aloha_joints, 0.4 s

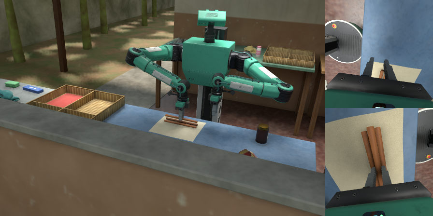R joints 97 20 -111 108 91 -70 -3, 495 -21 43, 0 0 -100, -100 0 0, 16. L joints 74 47 -77 127 82 -97 -12, 446 174 101, 0 -1 -100, 100 0 0, 28. Torso joints 557. Base. Camera 2157 549 903, -84 -35 -41, -40 92 2
[1.299, 0.822, -1.338, 2.217, 1.438, -1.699, -0.208, 0.26, 1.700, 0.344, -1.940, 1.884, 1.583, -1.228, -0.050, 0.15, 0.557, 0.000, 0.000, 0.000]

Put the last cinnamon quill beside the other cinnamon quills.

[1.299, 0.822, -1.338, 2.217, 1.438, -1.699, -0.207, 0.26, 1.679, 0.338, -1.950, 1.871, 1.563, -1.217, -0.051, 0.12, 0.557, 0.000, 0.000, 0.000]
